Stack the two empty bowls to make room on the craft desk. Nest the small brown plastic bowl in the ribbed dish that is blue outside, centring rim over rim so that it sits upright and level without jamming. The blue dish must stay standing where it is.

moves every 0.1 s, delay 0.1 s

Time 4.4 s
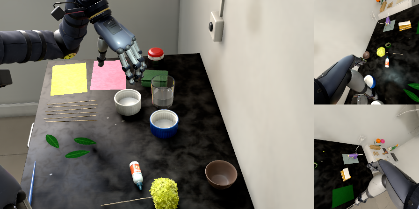C541 R443617317500600500578500437096t515488623i521606624m504606625r487607622l472604602e358594291 L468638439500600500422500562096t515512623i521394624m504394625r487393622l472396602e421651494

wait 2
Le504506493
Le507509489
L501500499e507509489
L508503495500495500500e507507490
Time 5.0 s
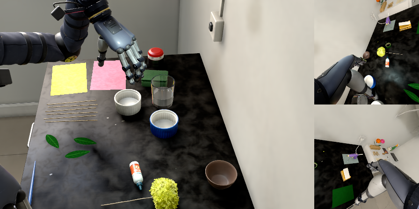C541 R443617317500600500578500437096t515488623i521606624m504606625r487607622l472604602e358594291 L468638439500600500422500562096t515512623i521394624m504394625r487393622l472396602e422653492

L516507491499490500500e506503493
L526511486498485500500
L533514482497481499500
L538517479497477499500
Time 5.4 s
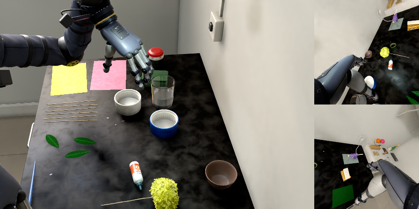C541 R443617317500600500578500437096t515488623i521606624m504606625r487607622l472604602e358594291 L475640435500600499414500552096t515512623i521394624m504394625r487393622l472396602e425654489

L541518477497476499500
L543519477497475499500
L543520477496474499500e520481488
L542521478496474499500e523496475
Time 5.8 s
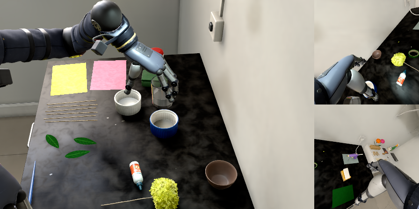C541 R443617317500600500578500437096t515488623i521606624m504606625r487607622l472604602e358594291 L492648426501600495402502519096t515512623i521394624m504394625r487393622l472396602e430645489

L542521477496475498500e524509464
L542522477497475498500e524515455
L542523477497475499500
L540524476497475499500
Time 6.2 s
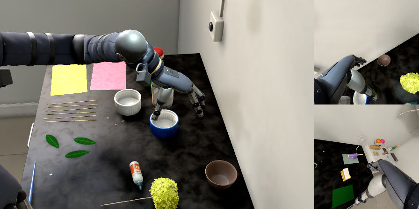C541 R443617317500600500578500437096t515488623i521606624m504606625r487607622l472604602e358594291 L510657417505600491402503482096t515512623i521394624m504394625r487393622l472396602e440647475

L539525476497474498500
L538528478497474498500
L536530479497475499500
L529530483497478499500
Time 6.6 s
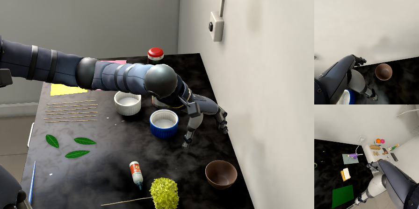C541 R443617317500600500578500437096t515488623i521606624m504606625r487607622l472604602e358594291 L527668407509599489415502447096t515512623i521394624m504394625r487393622l472396602e447652451

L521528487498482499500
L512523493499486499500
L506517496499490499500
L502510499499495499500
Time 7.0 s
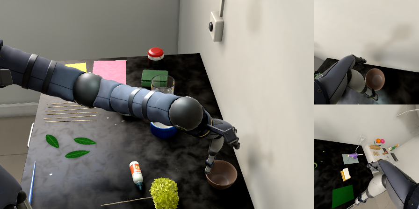C541 R443617317500600500578500437096t515488623i521606624m504606625r487607622l472604602e358594291 L537680402512599490432501426096t515512623i521394624m504394625r487393622l472396602e449651434

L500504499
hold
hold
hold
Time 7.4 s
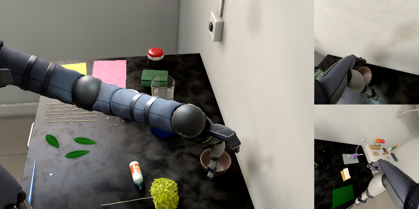C541 R443617317500600500578500437096t515488623i521606624m504606625r487607622l472604602e358594291 L538682401514598489436500423096t515512623i521394624m504394625r487393622l472396602e449651432

hold
hold
L499500508
L498501515
L497502522
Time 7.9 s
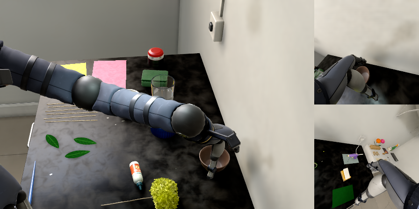C541 R443617317500600500578500437096t515488623i521606624m504606625r487607622l472604602e358594291 L537682402514599489436501423096t515512623i521394624m504394625r487393622l472396602e449652434

L496505525
L497511524
L498517519
L499519511
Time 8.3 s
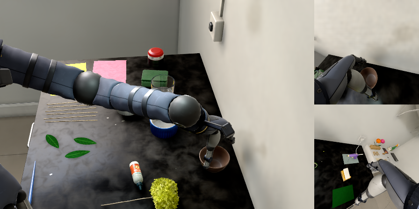C541 R443617317500600500578500437096t515488623i521606624m504606625r487607622l472604602e358594291 L536685412514598489436501423096t515512623i521394624m504394625r487393622l472396602e447655442

L499518504
L499514500
L500509499
L500505500
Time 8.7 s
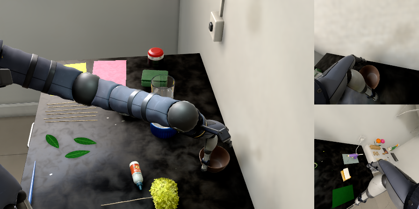C541 R443617317500600500578500437096t515488623i521606624m504606625r487607622l472604602e358594291 L536692415514598489436500423096t515512623i521394624m504394625r487393622l472396602e445658445

hold
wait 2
Lt500496501i500505501m500505500r500505500l500503502
hold
Li500506501m500505500r500505500l500503502
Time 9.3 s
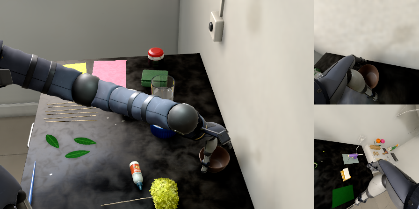C541 R443617317500600500578500437096t515488623i521606624m504606625r487607622l472604602e358594291 L536694415513599489436500423096t515511623i521395625m504395625r487394622l472396602e445658444

Lt500493500i500506500m500505500r500505500l500504502
Lt500494500m500505500r500505500
Lt500494500i500504500m500505500r500505500l500503502
Lt500495500i500505500m500505500r500505500
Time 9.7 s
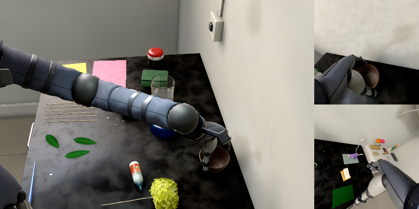C541 R443617317500600500578500437096t515488623i521606624m504606625r487607622l472604602e358594291 L536694415514598489436500423084t515503624i521405625m504402625r488402622l472402605e445658444

Lt500494500i500505500m500505500r500505500l500502501
Lt500499500i500501500m500505500r500505500l501505502
Li500499500m500501500r500505500l500505502
Lt500493501i500503500r500505500l500505502
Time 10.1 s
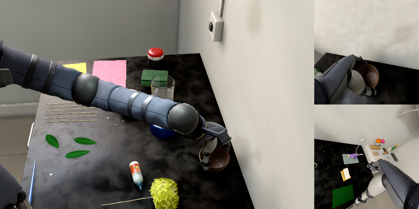C541 R443617317500600500578500437096t515488623i521606624m504606625r487607622l472604602e358594291 L536694415514598489436500423080t515501624i521407625m504407625r488408622l472406608e445658444

Lt500487501i500506501m500501500
Lt500485501i500507501m500503500
Li500507501m500504500
Lr500502500
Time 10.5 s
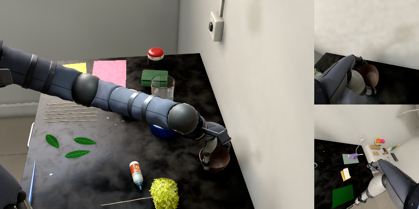C541 R443617317500600500578500437096t515488623i521606624m504606625r487607622l472604602e358594291 L536694415514598489436500423078t516499624i521407626m504406625r487411621l472410609e445658444

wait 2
L500491500
L499482500
L497472503500504500500
L494467507500508500500
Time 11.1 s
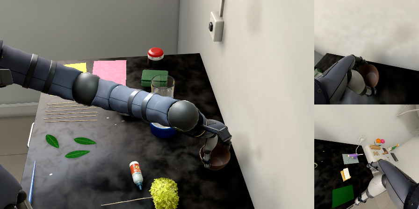C541 R443617317500600500578500437096t515488623i521606624m504606625r487607622l472604602e358594291 L536690415514598489436501423077t516499624i521407626m504406625r487411621l472410609e446657445

L486465517500514500500
L476469526500519500500
L469479534500520500500
L466490537499520500500e472488570
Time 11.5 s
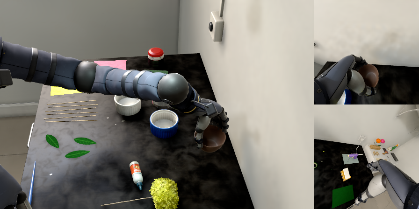C541 R444617317500600500578500437096t515488623i521606624m504606625r487607622l472604602e358594291 L530677422512598487422501437077t516499624i521407626m504406625r487411621l472410609e443655459

L468497534500519501500e470477568
L471498529500516501500e471479554
L473499525500515501500e469497537
L473501526500516500500e466513526
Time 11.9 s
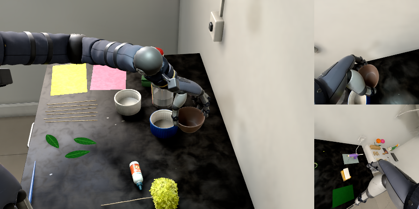C541 R443617317500600500578500437096t515488623i521606624m504606625r487607622l472604602e358594291 L516674436508598484408501460077t516499624i521407626m504406625r487411621l472410609e432648486

L473502530500516500500e463521520
L474503530500515501500e465522515
L477505527500513500500e469520510
R499500499 L483508519500510500500
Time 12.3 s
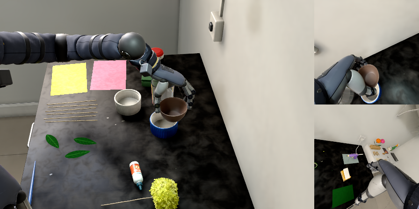C541 R443617317500600500578500437096t515488623i521606624m504606625r487607622l472604602e358594291 L505674447504598483402501482077t516499624i521407626m504406625r487411621l472410609e417656495

L490510511500508500500
L495508505
R500500500
L500501500500500501500
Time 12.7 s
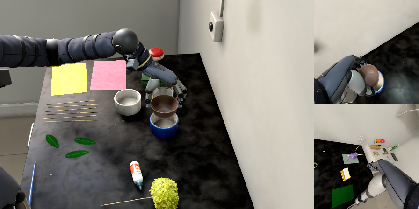C541 R443617317500600500578500437096t515488623i521606624m504606625r487607622l472604602e358594291 L500678453502598482400501494077t516499624i521407626m504406625r487411621l472410609e408661496

hold
L500499500
Lt499488500i499507500r501502500
hold
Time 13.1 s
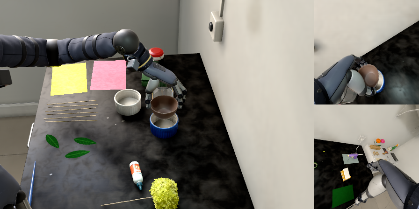C541 R443617317500600500578500437096t515488623i521606624m504606625r487607622l472604602e358594291 L500678453501598482400500494077t516499624i521407626m504406625r487411621l472410609e409661496

hold
hold
L500507498501500500500
L500515496
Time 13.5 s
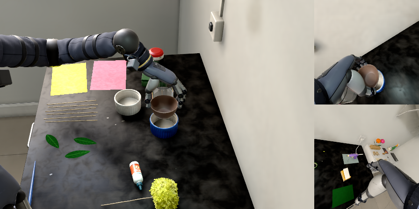C541 R443617317500600500578500437096t515488623i521606624m504606625r487607622l472604602e358594291 L500678453501598482400500494077t515499624i521407625m504406625r488411621l472410609e409661496

L500520496501500500500
L500520498
L500518500
L500514500
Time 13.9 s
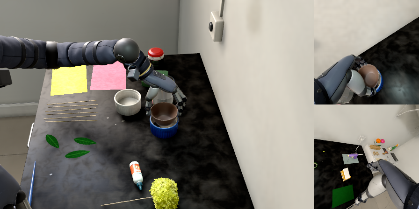C541 R443617317500600500578500437096t515488623i521606624m504606625r487607622l472604602e358594291 L500686452501599484400500494077t515499624i521407625m504406625r488411621l472410609e407663495

L500509500
L499505500
L499502500
hold
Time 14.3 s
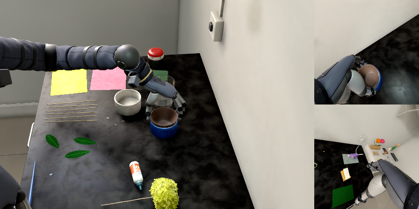C541 R443617317500600500578500437096t515488623i521606624m504606625r487607622l472604602e358594291 L500690452501599483400500494077t515499624i521407625m504406625r488411621l472410609e406665495

hold
Lt500494500i500503500m500502500r500501500
Lt499500500i500500501m500501500r500500501
Lt500501500i500498500m500498500r500498500l500499499
Lt500503500i500497500m500497500r500497500l500497499
L500501500t500504500i500496499m500496500r500496499l500496498
Lt500508500i500493500m500492500r500490500l500490496
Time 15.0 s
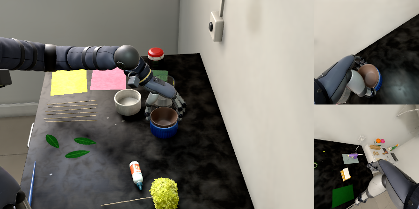C541 R443617317500600500578500437096t515488623i521606624m504606625r487607622l472604602e358594291 L500690452501599484400500494082t515501624i521404625m504404625r488408622l472410609e406665495

Lt500511499i500492500m500488500r500489500l499487494
Lt500508499i500495500m500491500r500488500l499488494
Li500496499m500496500
hold
